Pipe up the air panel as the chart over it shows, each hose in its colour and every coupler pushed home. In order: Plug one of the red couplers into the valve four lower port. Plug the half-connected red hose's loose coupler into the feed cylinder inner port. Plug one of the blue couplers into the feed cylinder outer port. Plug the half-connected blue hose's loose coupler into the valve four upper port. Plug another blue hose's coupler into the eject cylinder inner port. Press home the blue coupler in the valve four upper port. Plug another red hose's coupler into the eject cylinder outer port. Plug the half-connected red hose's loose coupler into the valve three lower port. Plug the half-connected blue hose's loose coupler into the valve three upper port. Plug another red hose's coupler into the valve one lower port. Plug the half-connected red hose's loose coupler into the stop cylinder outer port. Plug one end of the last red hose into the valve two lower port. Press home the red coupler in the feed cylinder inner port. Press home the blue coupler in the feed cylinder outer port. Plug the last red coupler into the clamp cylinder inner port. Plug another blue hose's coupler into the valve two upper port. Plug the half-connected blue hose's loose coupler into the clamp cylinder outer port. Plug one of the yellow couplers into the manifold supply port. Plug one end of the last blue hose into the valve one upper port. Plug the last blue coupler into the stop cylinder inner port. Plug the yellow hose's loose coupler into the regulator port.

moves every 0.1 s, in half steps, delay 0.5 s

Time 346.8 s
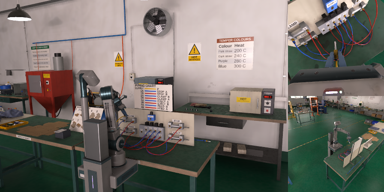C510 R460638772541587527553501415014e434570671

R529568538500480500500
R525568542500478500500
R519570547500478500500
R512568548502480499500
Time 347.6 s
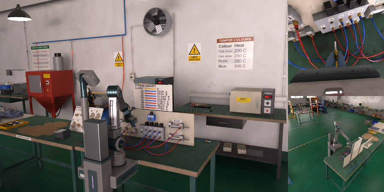C510 R476667782533587537574501432014e444570686

R520542567500488500500
R522534557500492500500e539530556
R522526544
R519516531502498499500
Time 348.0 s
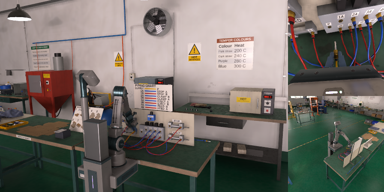C510 R478681793527587541583501444014e454573700

R512508521
R506502510
hold
hold
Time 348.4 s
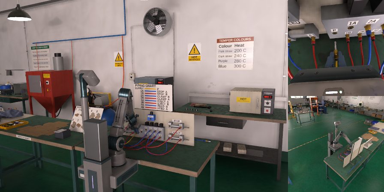C510 R482690806524587543587501450014e463579715

hold
R501498502498500501500
R504496502497500503500
R505496503
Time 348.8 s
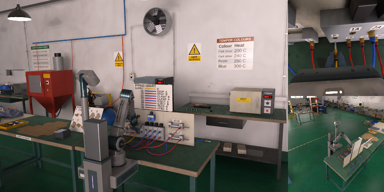C510 R484691810524587544587501451014e466582719

R505498503
R502500506
R502500506
R504500505
R504500505
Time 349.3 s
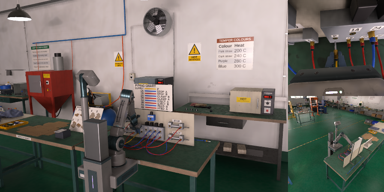C510 R484691810523587543587501451014e467582719

R502500506
R501498507
R501498507
R504498507
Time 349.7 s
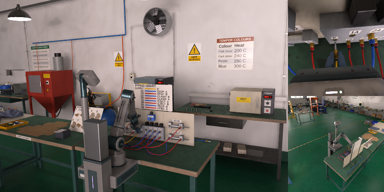C510 R485691811523588542587501450014e468583719

R505500509
R505498509
R502498506
hold
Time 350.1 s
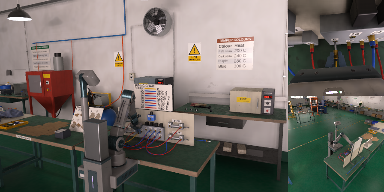C510 R486691812523588542587501451014e468584720

hold
hold
hold
R503500503
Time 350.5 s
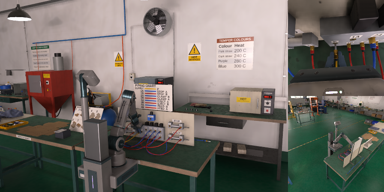C510 R487691814523588542587501450014e469584721

R502500506
R505500509
R505500509
R505498512
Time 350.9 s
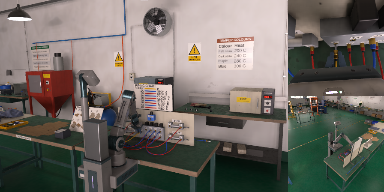C510 R487691814523588542587501450014e469584721

R505498512
R505498512
R505498509
R505496509
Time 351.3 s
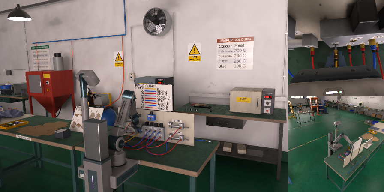C510 R487691814523588542587501450014e470585722

hold
hold
R501496504502500499514
R500496500502500499510
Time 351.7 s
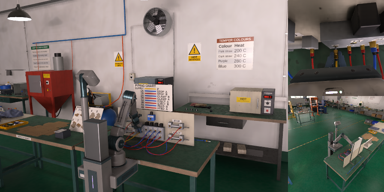C510 R488691816523588542587501450014e471586723

R499500496
R499500496
hold
hold
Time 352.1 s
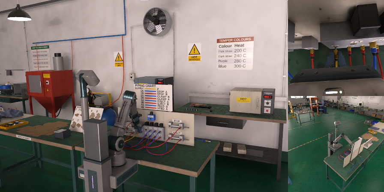C510 R488691816523588541587501450014e471586723

R500500500
R497500500
hold
R500500500
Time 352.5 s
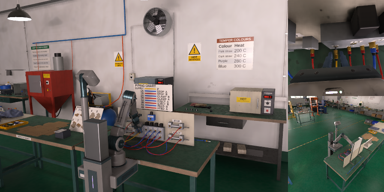C510 R488690816523588542587501450024e471585722

hold
R498502494503500500503
R492504481504500499500
R487504472504500499494
R483508470
R486508475500500500491
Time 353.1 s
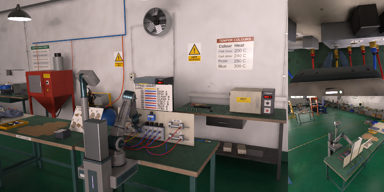C510 R488690816523588542587501450024e470585723

R491506484
R495504491
R498502494
R500500497
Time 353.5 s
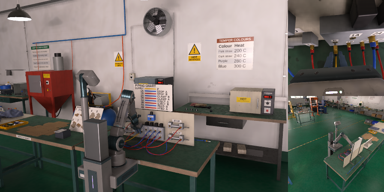C510 R486691812524587544587501450018e467584721

hold
hold
R504500505
R508500509
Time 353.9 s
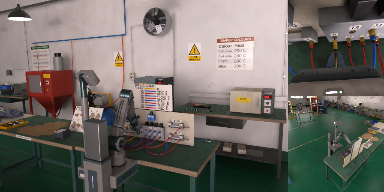C510 R484693809524587544587501450007e465582720

R509500514
R509498514
R509498514
R510500515
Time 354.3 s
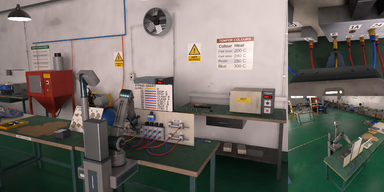C510 R484692809524587544587501450008e465582719

R511500517
R514500520
R514498520
R513498518
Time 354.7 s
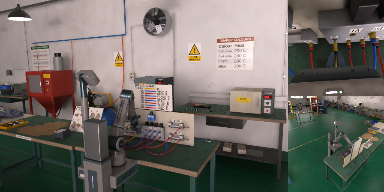C510 R486692811524587544587501450009e466583721

R513498515
R513498515
hold
hold
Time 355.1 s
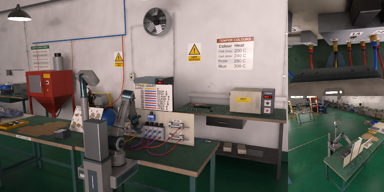C510 R487693813523587543587501450009e468584722

R509498511
R504498505e496496498
R500498497503502497500
R498498491
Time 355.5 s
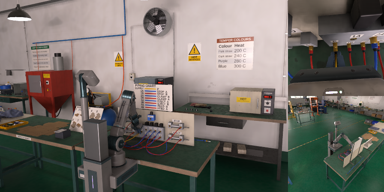C510 R487692813523587543587501451009e469585722

R498498491
R498498494
R499498498500500500492
hold
hold
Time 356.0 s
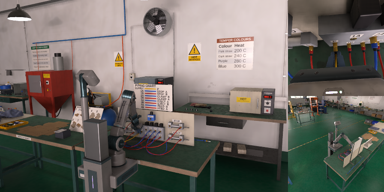C510 R487692813523587543587501450009e469584722

hold
R499500496
R498500494
R496500493
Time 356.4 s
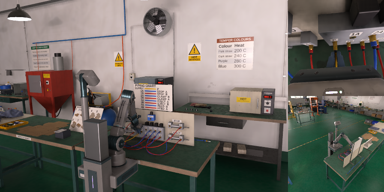C510 R487692813524587543587501450007e468584722

R495498491500500500500
hold
hold
hold
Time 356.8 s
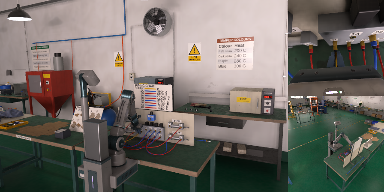C510 R487692812524587544587501450007e468584721

R498498494500500500520
R499498496
R500498497
hold
R502502499
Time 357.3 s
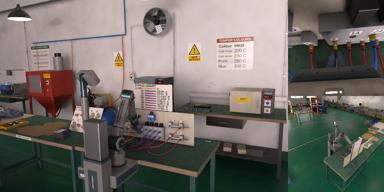C510 R486692812524586544587501450006e467583721

R502500499
hold
hold
R499488496
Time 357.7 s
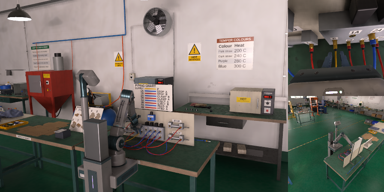C510 R486692811524586544587501450026e466583721

R498472491
R494452487
R490436485500502500504
R488420479500504500500
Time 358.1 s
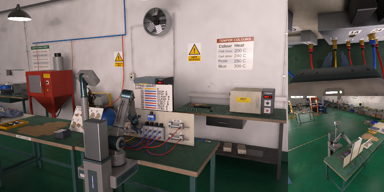C510 R486692811524586544587501450026e467583721

R485410470500508500500
R479410460498510501500
R473414452498512501500
R471418444500518500500
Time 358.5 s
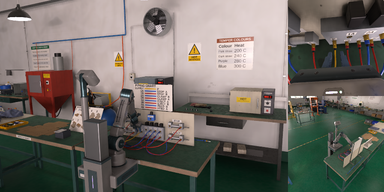C510 R486685809524586544586501450026e466581717

R471422435500526500500
R474432433500532500505
R477444436498536501503
R477456438498536501500
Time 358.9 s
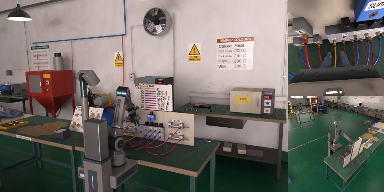C510 R482667803527587542583501445030e460574704

R477462438499536498500
R478464440499538498500
R481468443500536500500
R484476450498532501500
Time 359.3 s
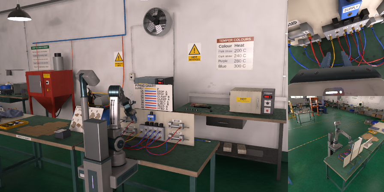C510 R476652789534586537571502430035e447570688

R486482459498526501500e473504481
R491488474500518500504
R496492485500512500500
R499496493
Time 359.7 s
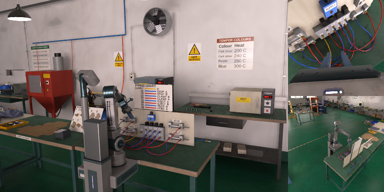C510 R471643777543586527551501414033e438569679

R502498499498502501497
R500500500
hold
hold
